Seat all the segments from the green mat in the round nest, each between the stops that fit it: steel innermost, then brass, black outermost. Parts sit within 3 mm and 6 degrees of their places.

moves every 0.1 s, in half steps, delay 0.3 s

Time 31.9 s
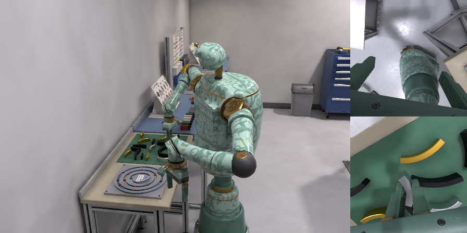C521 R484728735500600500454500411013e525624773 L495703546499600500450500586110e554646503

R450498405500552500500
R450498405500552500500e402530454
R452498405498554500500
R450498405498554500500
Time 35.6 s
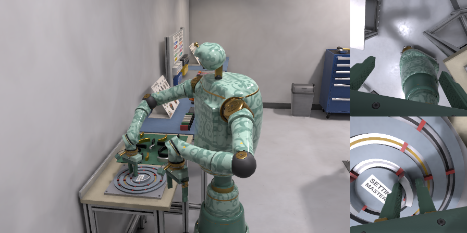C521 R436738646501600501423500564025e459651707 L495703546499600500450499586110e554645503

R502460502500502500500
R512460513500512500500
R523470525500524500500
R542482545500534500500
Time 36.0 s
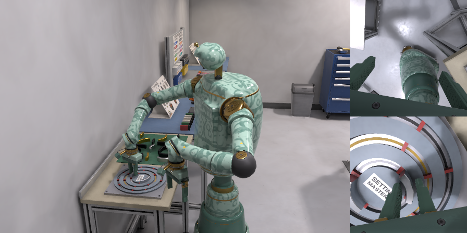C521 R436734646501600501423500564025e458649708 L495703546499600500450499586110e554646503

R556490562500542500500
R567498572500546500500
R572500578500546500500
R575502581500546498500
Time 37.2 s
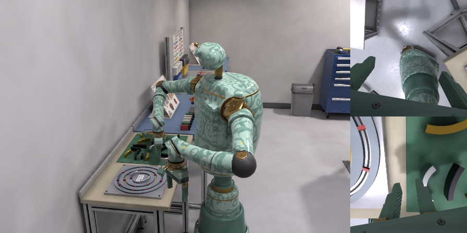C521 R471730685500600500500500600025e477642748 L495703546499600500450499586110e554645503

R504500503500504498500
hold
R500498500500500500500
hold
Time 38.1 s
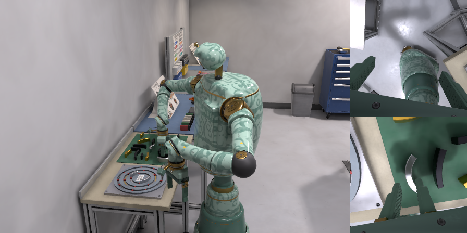C521 R476730690500600500515500599025e483642754 L495703546499600500450499586110e554645503

R498538502
R500524500
R502514500500500500475
hold
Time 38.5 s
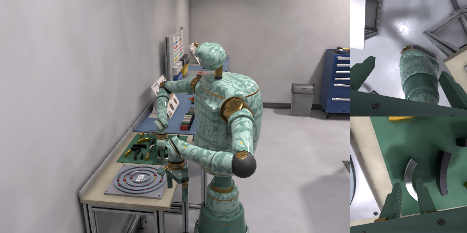C521 R475737691500600500517500599025e482644752 L495703546499600500450499586110e554646503

hold
hold
R500496500
R500474500
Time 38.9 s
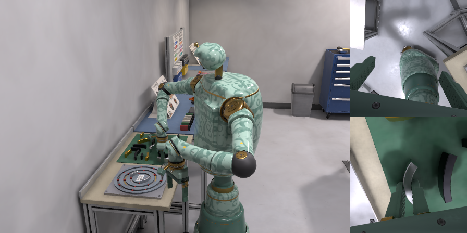C521 R475740691500600500517500599013e481646751 L495703546499600500450499586110e554646502

R500448498500498500500
R499440494500486500500
R495450489500470500500
R489466477500452500500
R484480468500442500500
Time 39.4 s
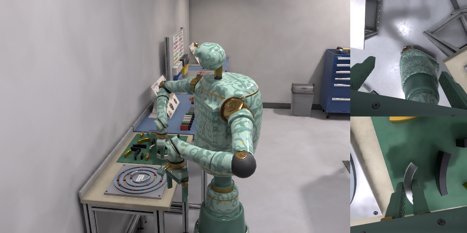C521 R475732690500600500513500599013e482642753 L495703546499600500450499586110e554646502

R483490464502438500500
R481496462500436500500
R481498460500436500500e465498462
R481498460500438500500e465498460
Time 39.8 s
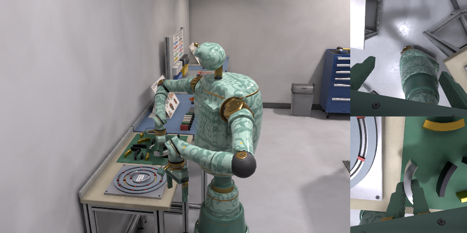C521 R472728685500600500480500598013e479641751 L495703546499600500450499586110e554646502

R481498460500438502500e467498460
R481498460500436500500e471502461
R479496460500436500500
R481496460500438500500
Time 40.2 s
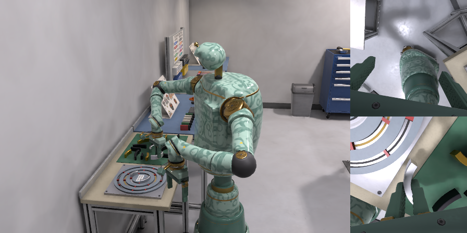C521 R468728677500600500438500579013e472641743 L495703546499600500450499586110e554645503

R481498460500438502500
R481498460500436502500
R481498460500436500500
R481498460500436500500
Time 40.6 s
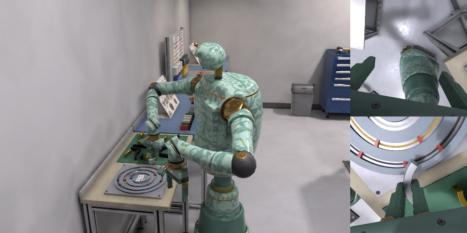C521 R464727668500600500410500543013e466641735 L495703546499600500450499586110e553646503

R481498460500436500500
R481496462500436500500
R481496462500438502500
R481498462500438502500
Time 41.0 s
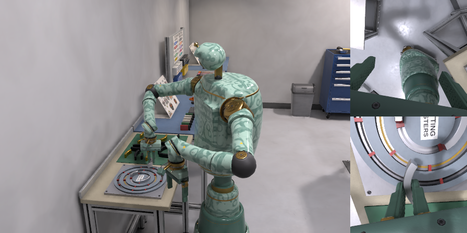C521 R460728660500600500400500497013e462642727 L495703546499600500450499586110e553646503

R481498464500436500500
R486500469500438500500
R491508479498450500500
R495518489498466502500
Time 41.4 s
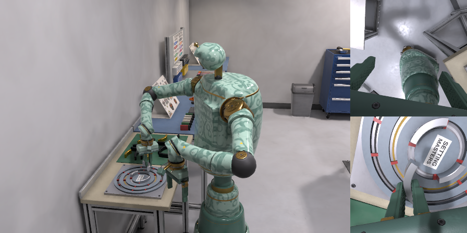C521 R456728652500600501412500453013e459643719 L495703546499600500450499586110e553646503

R497528494500482502500
R500534498500494500500
R500524500
R500508502
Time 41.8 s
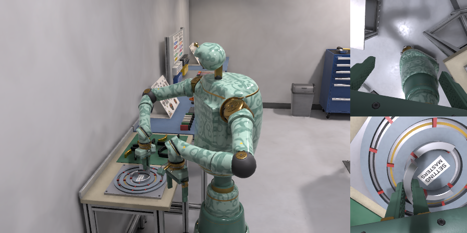C521 R454730648500600500432500427013e458645714 L495703546499600500450499586110e553646503

hold
hold
R500500500
R500504500500498498500
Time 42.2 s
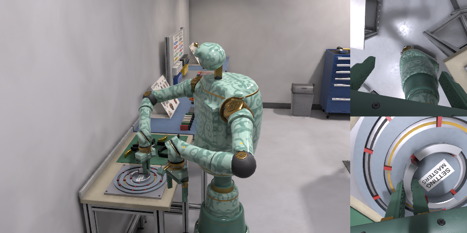C521 R454735648500600500432500426013e459649713 L495703546499600500450499586110e554646502

R502508500
R502510500
R500510500
R500510500
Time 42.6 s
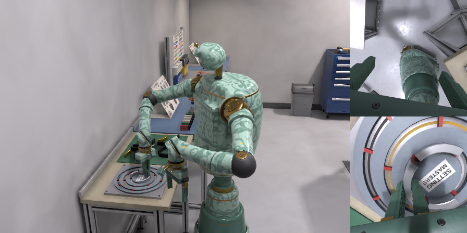C521 R454736648501600500433501426013e459649713 L495703546499600500450499586110e554646502

hold
hold
R502502500500500500512
hold
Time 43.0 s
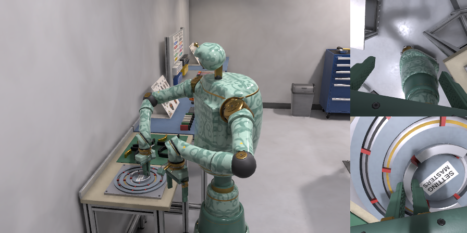C521 R454738648501600500433501426013e459651712 L495703546499600500450499586110e554646502

hold
hold
R500496502
R500478502
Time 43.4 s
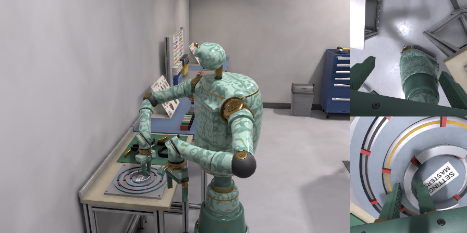C521 R454738648501600500433500426025e459651712 L495703546499600500450499586110e554646502

R500462502500502500500
R500460516500510500500e496468517
R500470534500520500500
R502482562500530500500
R501492587500536500500
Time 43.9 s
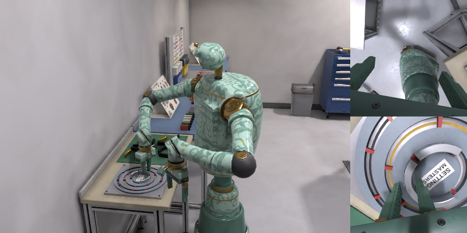C521 R454733648501600500432500427025e459648713 L495703546499600500450499586110e554646502

R501496603500538500500
R501500609500538500500
R502500613502540500500
R502500613502540500500
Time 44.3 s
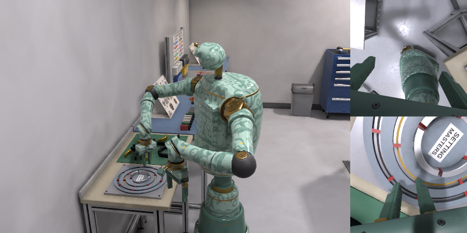C521 R454730665500600499415500447025e464643730 L495703546499600500450499586110e554646503

R502500613500540500500
R502500613500538500500
R500500613502538500500
R500500613502538500500
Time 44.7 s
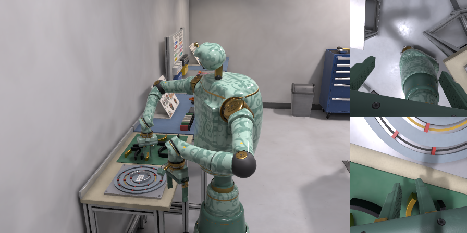C521 R454730686500600499405500470025e473641744 L495703546499600500450499586110e554645503

R500500613500540500500
R502500611500540500500
R502500598500540500500
R500500583502538500500
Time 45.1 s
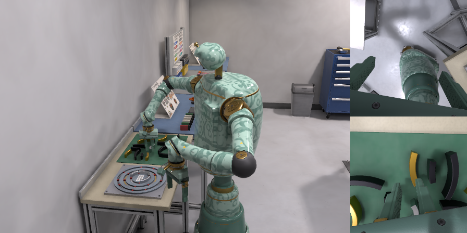C521 R454730709500600500400500497025e488637759 L495703546499600500450499586110e554645503

R499500559502530500500
R501502538500520500500
R502500518500510500500
R501500506
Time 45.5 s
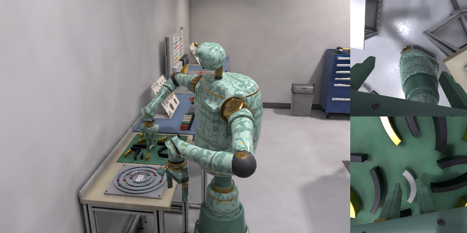C521 R454730729500600500403500526025e500634766 L495703546499600500450499586110e554645503

hold
hold
R500520498500498500500
R500540496500494500500
R500546496
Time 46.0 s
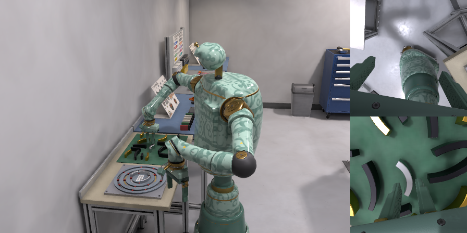C521 R454730732500600500405500532025e502633767 L495703546499600500450499586110e554645503

R500540498
R502526500
R502512502
R500504502
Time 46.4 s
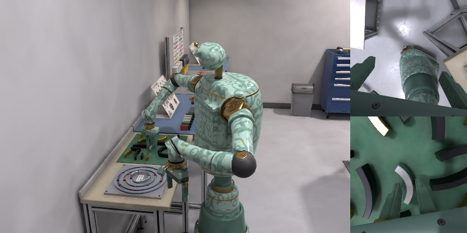C521 R454737732500600500404500529025e498635765 L495703546499600500450499586110e554646503

hold
hold
R500498498500500500475
hold
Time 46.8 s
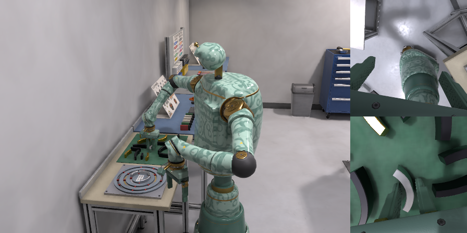C521 R454741732500600500404500529025e497637764 L495703546499600500450499586110e554645503

hold
hold
R502496500
R502472500
